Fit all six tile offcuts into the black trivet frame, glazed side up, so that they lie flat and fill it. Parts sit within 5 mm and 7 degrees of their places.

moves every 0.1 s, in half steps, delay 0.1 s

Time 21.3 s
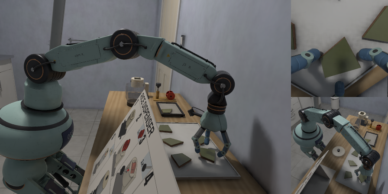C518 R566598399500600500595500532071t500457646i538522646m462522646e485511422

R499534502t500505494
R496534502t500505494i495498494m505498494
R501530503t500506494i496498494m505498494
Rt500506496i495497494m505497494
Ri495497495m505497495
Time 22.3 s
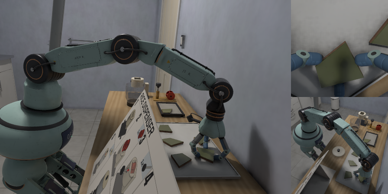C518 R565603398499600499595502532055t500462637i530517636m470517636e486514422

R505492503
R503486502
R502480501
R500480500t500505498i494498498
R500488500
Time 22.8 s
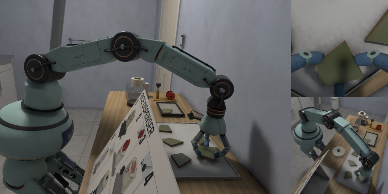C518 R566600399500600500595500532055t500462641i530516636m470517636e486512422

hold
hold
hold
R497484505499506495500
R495470513497512489500
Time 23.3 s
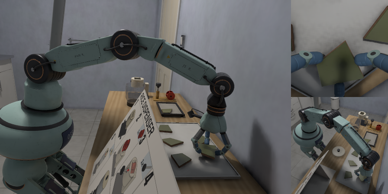C518 R566598399500600500595500531055t500463640i530517636m470517636e485511422

R489464531497520482500
R483468548498532476500
R477470566502544469500
R473472580508554463500
R471478588515558467500
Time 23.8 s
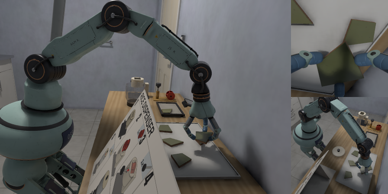C518 R562589411523597495597477501055t500463640i530517636m470517636e476488430

R471484588521558473500
R473488589527560479500
R471488595533560484500
R470492596536560491500
R472496593537560496500
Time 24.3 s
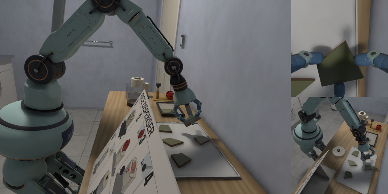C518 R555585437542591497574464443055t500463640i530517636m470517636e463473441

R473496591538560499500
R472496593537558504500t500505498i495497499m506497498
R473498596537558508500
R475500597536560510500
R476504595534560513500
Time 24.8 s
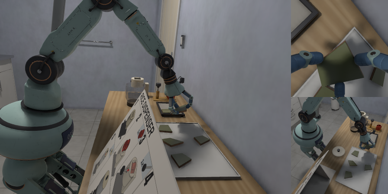C518 R549584460542591504534489407054t500463640i530517636m470518636e459469450

R473508596532562517500
R474510594526562523500
R473510591520560528500
R472516590514562532500
R472524586507560535500
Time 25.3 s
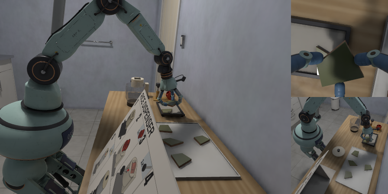C518 R541587489526596507469515406054t500463640i530517637m470518636e460472460

R480526572500550531500
R488526556495538525500
R491524539495528520500
R495522525496518514500
R498520515498510508500
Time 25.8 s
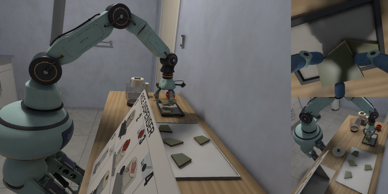C518 R536593505505600500435503424054t500463640i530517637m470518636e468484472

R500514507
R500506500
R500502500500500500500i494498499m505496499
R500500500
hold
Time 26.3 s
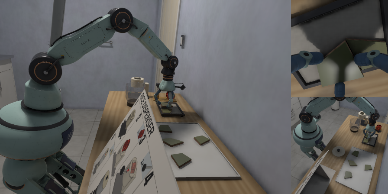C518 R536597507501600498431499427054t500463640i530517637m470518637e470488474

R501500498498500499500
R498506499497502498500
R497510501495502497500
R497512501
R498512499
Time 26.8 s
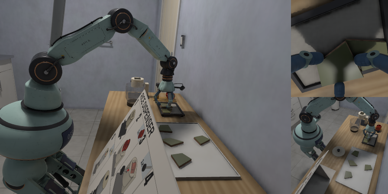C518 R536598507503600495431498428054t500463640i529517637m470518637e470488475

R500508500
R500504500i497498498m505497498
R500500500t500501500i499499500m502499500
R500498500t500499502i501500502m499500502
R500494500t500496504i502502505m497502505
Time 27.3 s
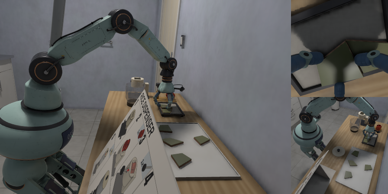C518 R536599506503600495431498428055t500463640i530517637m470518637e471489475

R500492500t500496505i504503506m495502506
R500490500i503502505m496502505
R500488500
Ri501500501
Rt500500499i501500500
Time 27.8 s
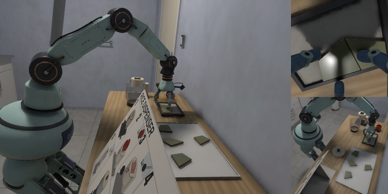C518 R536597506503600495431499428065t500458646i534520644m464520644e470487474

Ri502501500m499501500
hold
R498498499
R499486495502500497500
R499474486505498491500t500501498i500499499m501499499
R499464467510494483500t500503499i496497499m505497499
R498462445514490473500t500502497i499499498m502499498
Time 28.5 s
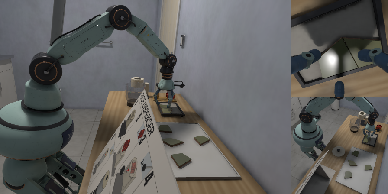C518 R536595506505600497431501428067t500458645i536521644m464521644e468484473

R496464421513486466500t500502500i496498499m504498499
R494470401510484464500t500499500i501501500m498501500
R496478390504482470500t500499499i501501499m499501499
R498486387495482476500m498501499
R497492384489484484500t500500499
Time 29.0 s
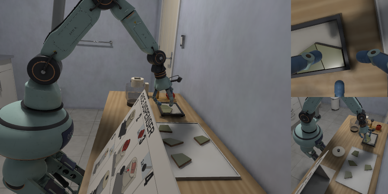C518 R535586486532594509444526421061t500460643i533519643m467519643e454466457

R495496388485486494500
R496498386482486499500
R501500389480484502500
R502506387481484508500
R503512385484484516500
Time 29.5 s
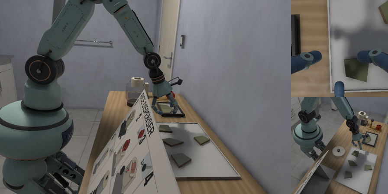C518 R533584454540592503459521411064t500460642i534520641m465520642e450462447

R504520388486484527500
R506526392488484535500
R507530411494486538500
R503534432499490537500
R502534457501494526500
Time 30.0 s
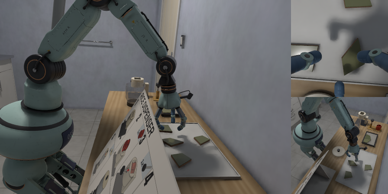C518 R533589424518598498472503404064t500460642i534520641m465520642e460470436

R501530475502496515500
R500520488500498507500
R499512495
R500504500499500502500
hold
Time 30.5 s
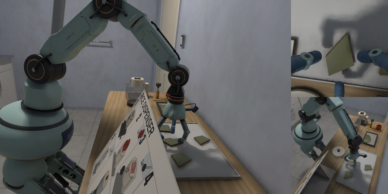C518 R533596415500600500476500403064t500460642i534520641m465520642e468478432

hold
hold
R501512498501496498500
R499524497501492498500
R499532497500494500500
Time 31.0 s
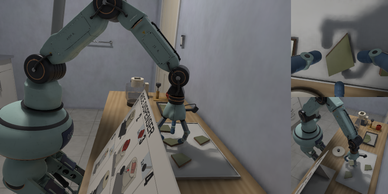C518 R533597415500600500478500403064t500460642i534520641m465520642e469479432

R498534499t500502498i496497494m505497494
R500530500t500506494
R500530500t500505495i496498494m505498494
R499526497t500504497i498499497m502499497
Rt500509497i495498497m504498497
